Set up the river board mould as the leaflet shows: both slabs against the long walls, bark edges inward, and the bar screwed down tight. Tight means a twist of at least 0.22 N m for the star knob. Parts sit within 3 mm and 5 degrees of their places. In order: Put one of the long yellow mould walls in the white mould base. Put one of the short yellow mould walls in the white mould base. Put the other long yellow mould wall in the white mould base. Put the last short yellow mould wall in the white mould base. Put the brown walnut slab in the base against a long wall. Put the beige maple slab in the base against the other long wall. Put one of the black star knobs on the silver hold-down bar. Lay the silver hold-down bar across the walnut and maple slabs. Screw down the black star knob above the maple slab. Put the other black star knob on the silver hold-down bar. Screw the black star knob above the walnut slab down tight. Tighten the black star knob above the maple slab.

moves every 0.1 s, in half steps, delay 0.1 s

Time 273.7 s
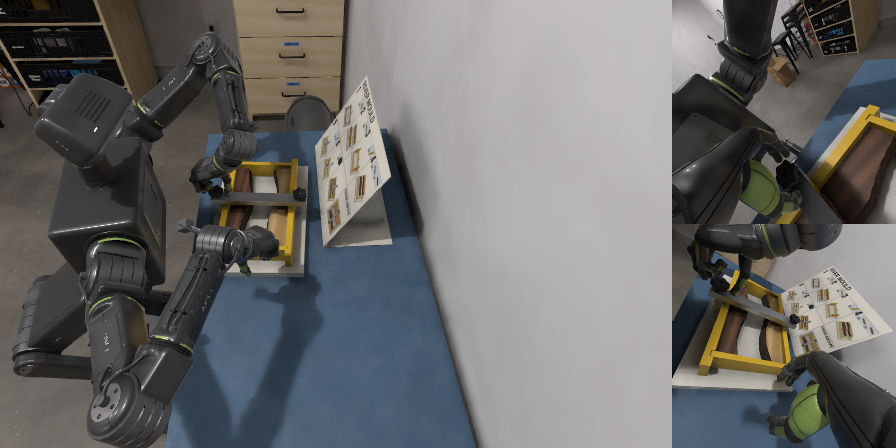C551 R461708389500600500547500588048t515515625i524579625m507579625r490540566l479539559e429668295 L427711448500600500598500480047t515485625i523422626m507423625r490460566l478461560e427647506

L498498504500400500500e465560592
L498498504498398501500
L498498501500398500500e436530575
L498498501500400500500
L496496501500400500500
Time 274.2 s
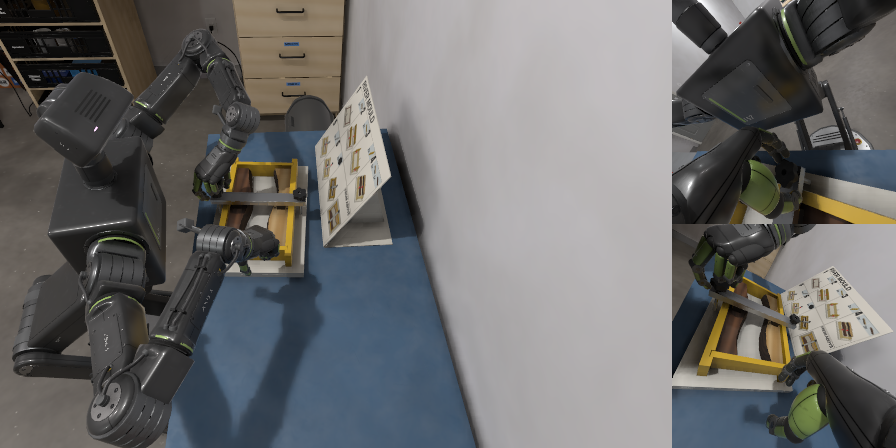C551 R461708389500600500547500588048t515515625i524579625m507579625r490540566l479539559e429668295 L427711448500600500565500576047t515485625i523422626m507423625r490460566l478461560e410658531

L497496502499398498500e406482540
L498498501499402498500
L497498500498422501500
L499498498498444501500e450476502
L500498500500470500500
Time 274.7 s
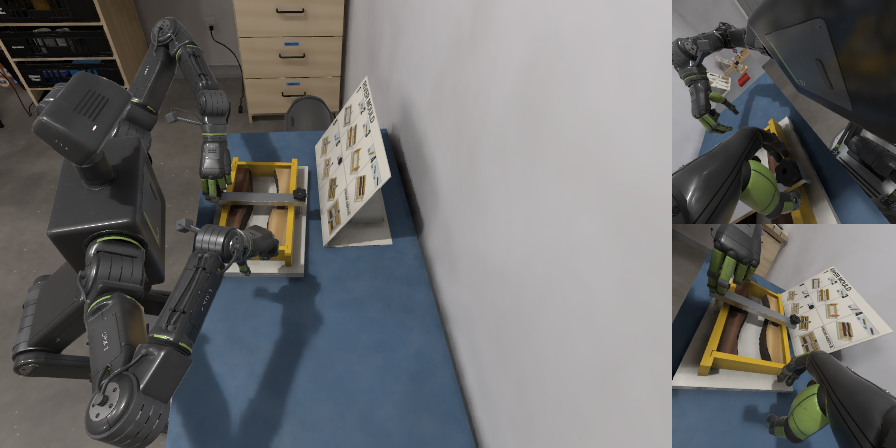C551 R460708389500600500547500588048t515515625i524579625m507579625r490540566l479539559e429668295 L427711448500600500491500600047t515485625i523422626m507423625r490460566l478461560e392653538

hold
hold
L501500502500500500500
hold
Lt500494500i500505500m500504501
hold
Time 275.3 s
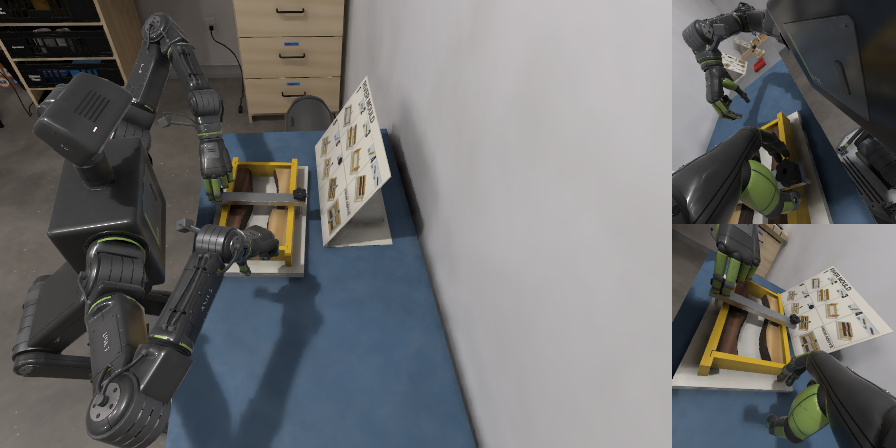C551 R461708389500600500547500588048t515515625i524579625m507579625r490540566l479539559e429669295 L427711448500600500478500597047t515485625i523422626m507423625r490460566l478461560e388651537

Li500505500m500505500
Lt500495500i500506500m500506500
Lt500495500i500501500m500506500
Lt500495500m500501500
Lt500495499
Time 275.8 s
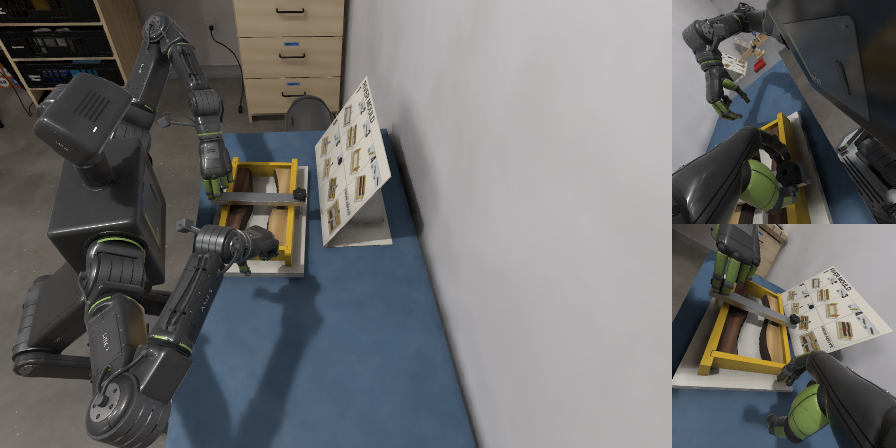C551 R461708389500600500547500588048t515515625i524579625m507579625r490540566l479539559e429668295 L427711448500600500478500597033t515476625i524427626m507429626r490460566l478461560e388651537

Lt500497499i500503499m500503499
Lt500492498i500507499m499508498r500500498l501499498
Lt501486497i499511498m499511497r500500497
Lt501484496i499511498m499511497l501499497
Lr500500497l501500497
Lr500500497
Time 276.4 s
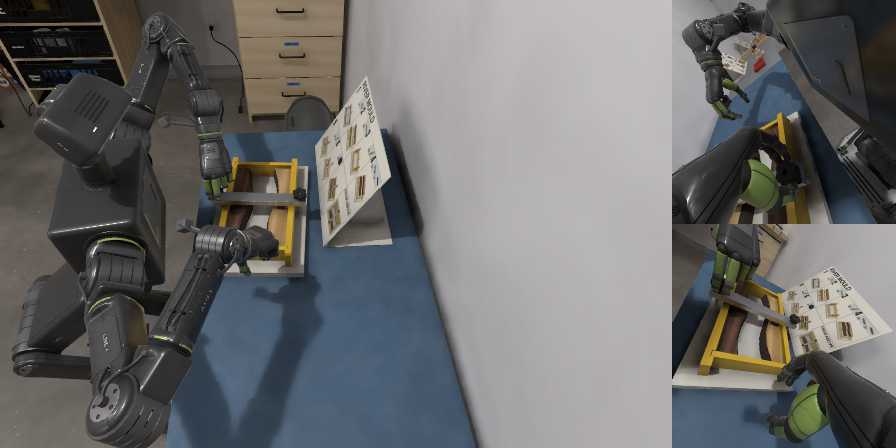C551 R461708389500600500547500588048t515515625i524579625m507579625r490540566l479539559e429669295 L427711448500600500478500597029t515474624i524429625m506430626r490460563l479460557e388651537

Lr500500497l500500498
Lr500500497l500500498
L500498503500504500500
L500500503500524500500r500499497l500500498
L500500503500550500500
L501500502500576500500e566524489
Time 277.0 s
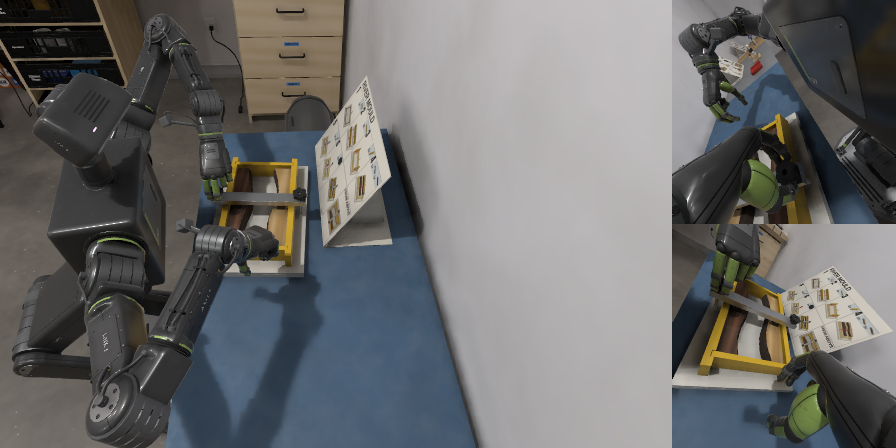C551 R460708389500600500547500588048t515515625i524579625m507579625r490540566l479539559e429668295 L427711448500600500491500600029t516474624i524430625m505430626r490459559l479460553e393654538

L501500502500594500500t500486496i499507498m501509497r499499498l500499498
L501500502500602500500t500484495i499508498m501510496e591516462
L498500501500602500500
L498500501500602500500m500510497r500498499l500499499e585508444
L498500501500602500500t499489497i499505499m500507498
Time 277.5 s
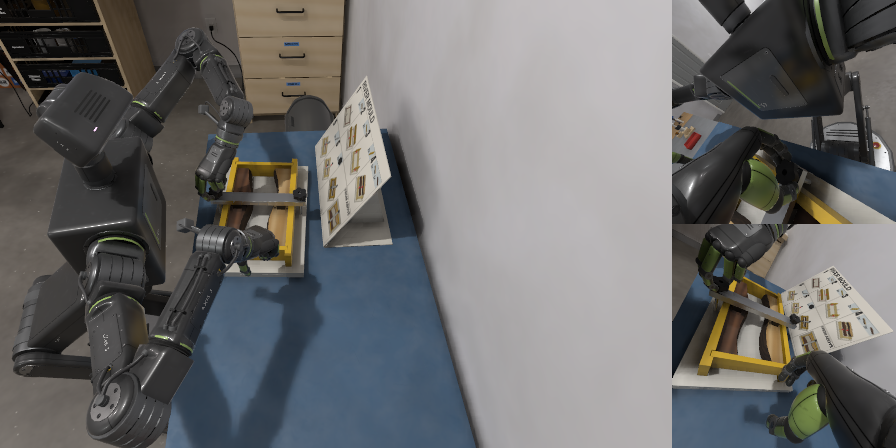C551 R461708389500600500547500588048t515515625i524579625m507579625r490540566l479539559e429668295 L427711448500600500565500576028t516474624i524430625m506431625r490458556l478459551e412658530

L498500501500602500500e573504430
L498500501502600499500t499486497
L498498501502600499500t499484496i498506499m500508497e555500429
L498500501500600500500t499482495
L496500501500602500500i499507498e537494434
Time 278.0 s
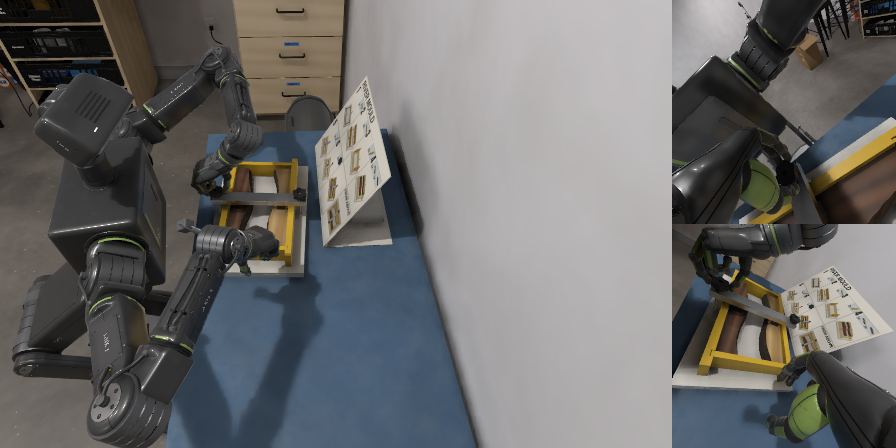C551 R461708389500600500547500588048t515515625i524579625m507579625r490540566l479539559e429669295 L428711448500600500599500489029t516475624i524430625m506431625r490457556l478459551e431660512

L496500501500602497500e513456436
L496500501500602497500t499483496e498442442
L494500502502598499500e493450453
L495500503502580499500e496472471
L495498503500556500500e496480483
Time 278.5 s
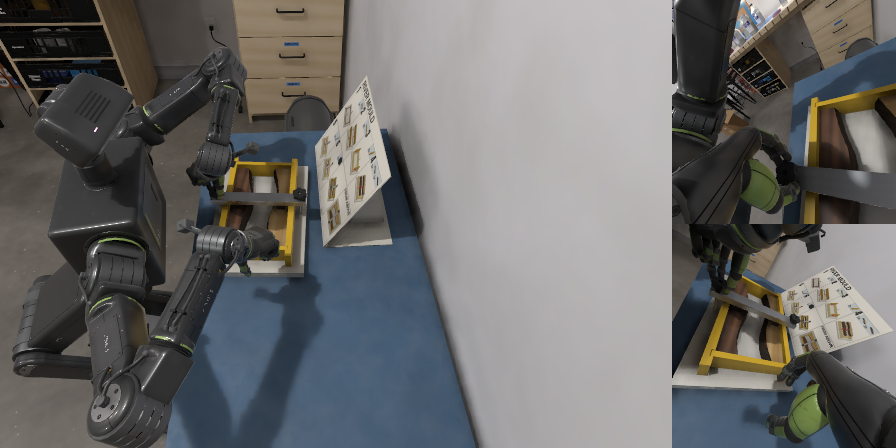C551 R461708389500600500547500588048t515515625i524579625m507579625r490540566l479539559e429668295 L428711448500600500548500412029t517475624i524431625m506431625r490457556l478459551e435651496

L495498503500530500500
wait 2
Lt498487496i499505499m500506498
Lt499496499i500502500m500502500
Lt500501500i500499500m500499500
Lt500503500i500497500m500497500
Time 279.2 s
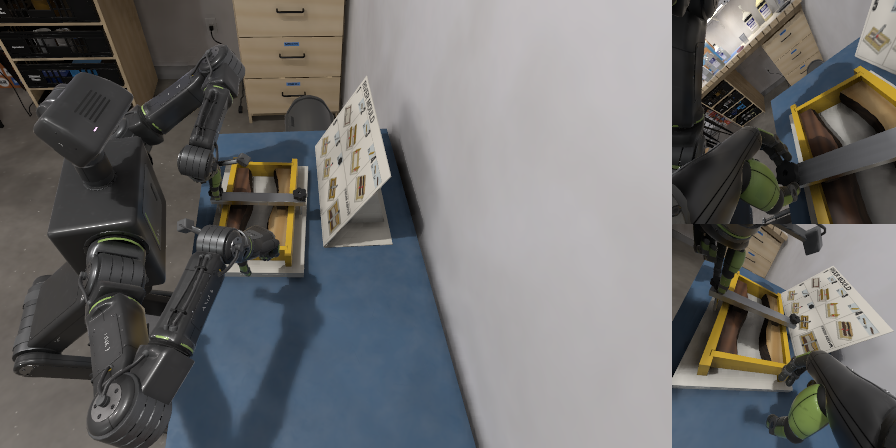C551 R461708389500600500547500588048t515515625i524579625m507579625r490540566l479539559e429668295 L428711448499600500522500403030t517476624i525430625m506431625r490457556l478459551e434649494

Lt500505500i500495500m500495500
Lt498509500i499490500m500492500r500502504l500501504
L498500504t498508500i499493500r500501503l500501503
Lt498504500i499497500r500502507l501502506
Lt499500500r500501504l501501503
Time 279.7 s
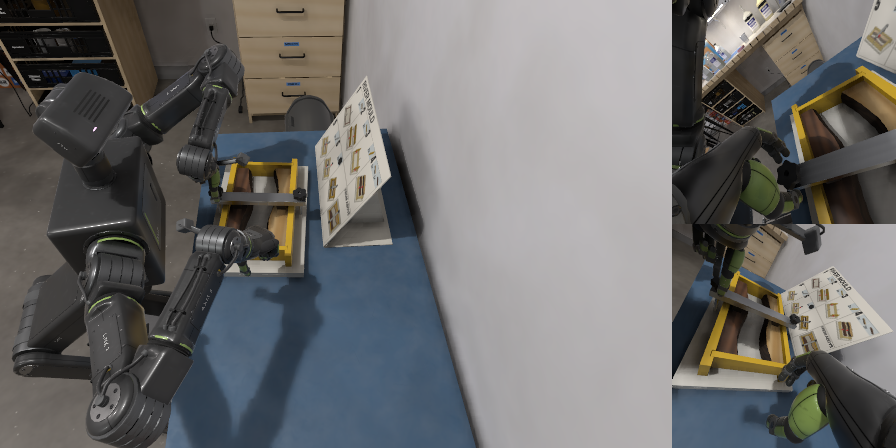C551 R461708389500600500547500588048t515515625i524579625m507579625r490540566l479539559e429668295 L427711448500600500523500403048t516485625i524421625m506423625r490458559l478460554e434649494

Lr500500504l500500502
Lr500500502l500500502
Lr500500502
Lr500500502
Lr500500502l500500502
Lr500501501
L498498501500496500500r500501501
L498498501500474500500e494494502
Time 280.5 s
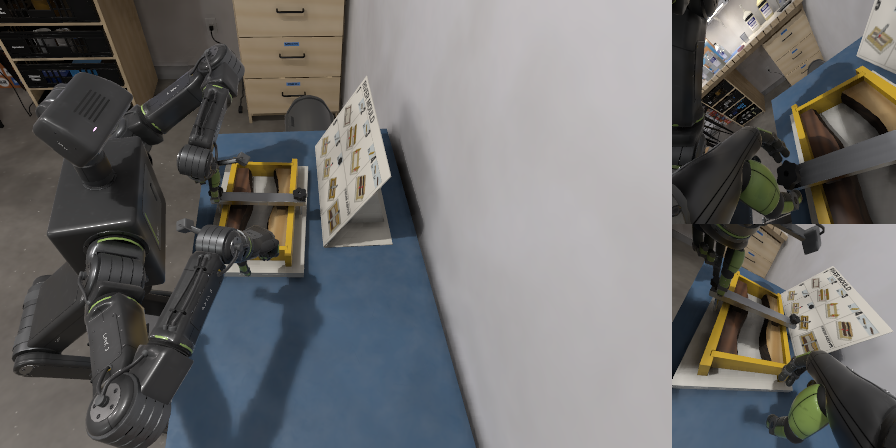C551 R461708389500600500547500588048t515515625i524579625m507579625r490540566l479539559e429668295 L427711448500600500523500403047t515484625i523422625m506422625r490459566l478461559e434649494

L498500501500450500500l501500500
L500500503500424500500e488494518
L500498503499406498500
L500498503499400498500e477494541
L498498501498400501500
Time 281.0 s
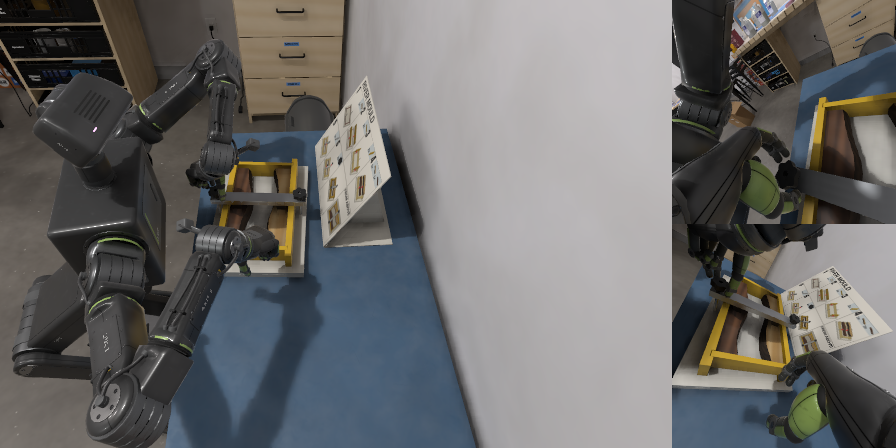C551 R461708389500600500547500588048t515515625i524579625m507579625r490540566l479539559e429668295 L427711448500600500577500437047t515484625i523422625m506422625r490460566l479461559e430647501

L498498501498400501500e467496553
L500498503500400500500
L498498501500400500500e464532577
L497498502500400500500e465562589
L498500504500400500500
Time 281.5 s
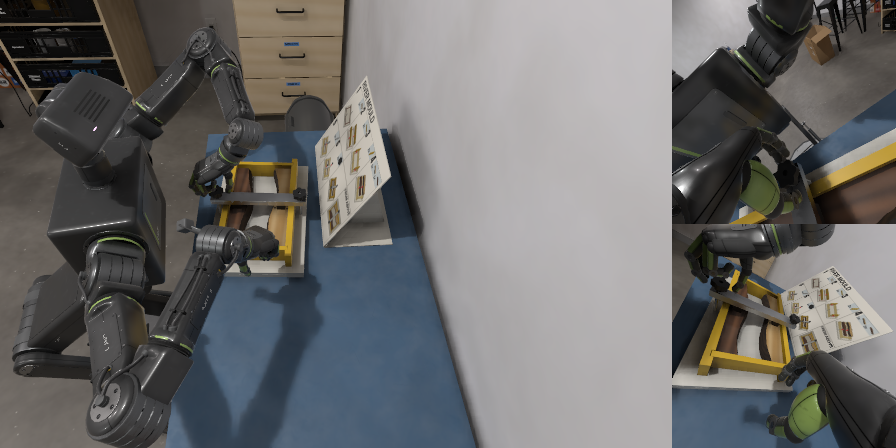C551 R461708389500600500547500588048t515515625i524579625m507579625r490540566l479539559e429668295 L427711448500600500598500518047t515484625i523422625m506422625r490460566l479461559e423650515

L498498501499400498500e436532575
L497498500499400498500
L498498501498398501500e415498553
L498498501500398500500
L498498501500402500500e411474527
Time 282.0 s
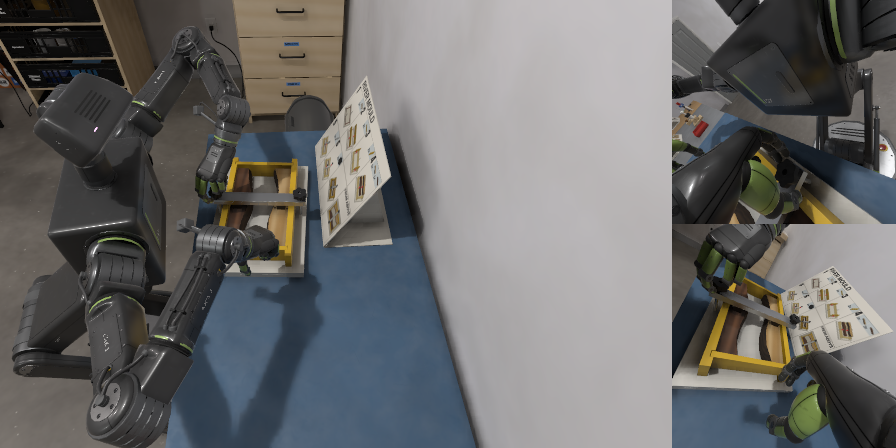C551 R461708389500600500547500588048t515515625i524579625m507579625r490540566l479539559e429668295 L427711448500600500531500595047t515484625i523422625m506422625r490460566l479461559e400656536

L498498501499422498500
L497496500499444498500
L497498500500470500500
L500498500500490500500
hold
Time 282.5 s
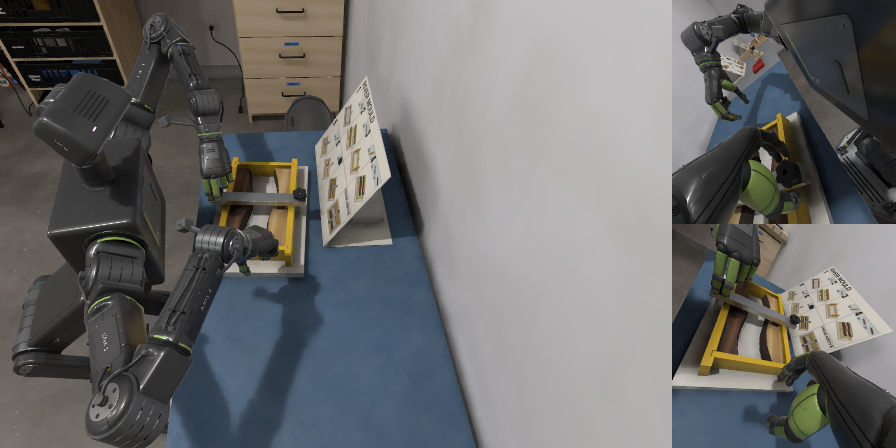C551 R460708389500600500547500588048t515515625i524579625m507579625r490540566l479539559e429668295 L427711448500600500477500597047t515484625i523422625m506422625r490460566l479461559e388651537

hold
Lt500495500i500505500m500505500
hold
Lt500495500m500505500
Lt499496500i500504500m500505500
